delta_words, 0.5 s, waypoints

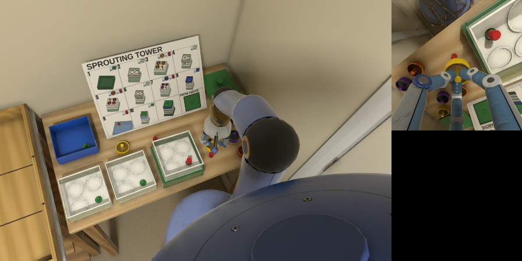R 140 924 488, 0 100 1, -77 0 64, 7, tips 0 -10 146, 11 6 147, -10 6 147. Base. Camera 1047, 7 86 50, 100 -9 0

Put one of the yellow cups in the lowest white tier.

R left 98 up 20 away 10 cw 13 close 7t500509496i488494494m511494493
